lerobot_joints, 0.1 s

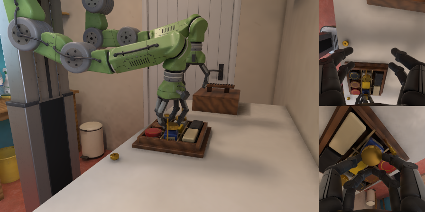R joints -15 7 48 49 134 136 -85, 526 -54 80, -9 7 -99, -64 -77 1, 36, tips 18 -26 146, 18 26 146, -18 5 146, -18 -6 145. L joints 6 -6 85 26 130 134 -50, 537 250 166, 0 0 -100, 100 10 0, 79, tips 19 48 146, 18 -48 147, -18 -48 147, -18 48 146. Torso joints 848. Base. Camera 763 -740 333, -36 90 -26, 93 37 0
{"right_j1.pos": -15.0, "right_j2.pos": 6.9, "right_j3.pos": 47.5, "right_j4.pos": 48.5, "right_j5.pos": 134.5, "right_j6.pos": 136.1, "right_j7.pos": -84.8, "right_grip.pos": 28, "right_thumb_x.pos": 17.9, "right_thumb_y.pos": -25.9, "right_thumb_z.pos": 146.0, "right_index_x.pos": 18.4, "right_index_y.pos": 25.7, "right_index_z.pos": 145.9, "right_middle_x.pos": -18.4, "right_middle_y.pos": 4.8, "right_middle_z.pos": 145.6, "right_ring_x.pos": -18.4, "right_ring_y.pos": -5.5, "right_ring_z.pos": 145.4, "left_j1.pos": 6.3, "left_j2.pos": -6.2, "left_j3.pos": 85.4, "left_j4.pos": 26.4, "left_j5.pos": 130.2, "left_j6.pos": 133.9, "left_j7.pos": -50.3, "left_grip.pos": 63, "left_thumb_x.pos": 18.8, "left_thumb_y.pos": 47.8, "left_thumb_z.pos": 146.5, "left_index_x.pos": 18.4, "left_index_y.pos": -47.5, "left_index_z.pos": 146.6, "left_middle_x.pos": -18.4, "left_middle_y.pos": -47.7, "left_middle_z.pos": 146.7, "left_ring_x.pos": -18.4, "left_ring_y.pos": 47.7, "left_ring_z.pos": 146.5, "t1.pos": 847.5, "forward.pos": 0.0, "left.pos": 0.0, "turn_left.pos": 0.0}

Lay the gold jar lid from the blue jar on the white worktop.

{"right_j1.pos": -15.0, "right_j2.pos": 6.6, "right_j3.pos": 48.5, "right_j4.pos": 48.3, "right_j5.pos": 133.7, "right_j6.pos": 137.2, "right_j7.pos": -85.4, "right_grip.pos": 16, "right_thumb_x.pos": 18.0, "right_thumb_y.pos": -10.2, "right_thumb_z.pos": 141.1, "right_index_x.pos": 18.4, "right_index_y.pos": 3.3, "right_index_z.pos": 138.2, "right_middle_x.pos": -18.4, "right_middle_y.pos": -15.6, "right_middle_z.pos": 134.2, "right_ring_x.pos": -18.4, "right_ring_y.pos": 15.6, "right_ring_z.pos": 133.9, "left_j1.pos": 6.3, "left_j2.pos": -6.2, "left_j3.pos": 85.5, "left_j4.pos": 26.4, "left_j5.pos": 130.1, "left_j6.pos": 133.9, "left_j7.pos": -50.3, "left_grip.pos": 63, "left_thumb_x.pos": 18.8, "left_thumb_y.pos": 47.7, "left_thumb_z.pos": 146.5, "left_index_x.pos": 18.4, "left_index_y.pos": -47.2, "left_index_z.pos": 146.6, "left_middle_x.pos": -18.4, "left_middle_y.pos": -47.4, "left_middle_z.pos": 146.6, "left_ring_x.pos": -18.4, "left_ring_y.pos": 47.7, "left_ring_z.pos": 146.5, "t1.pos": 847.5, "forward.pos": -0.1, "left.pos": 0.0, "turn_left.pos": 0.0}
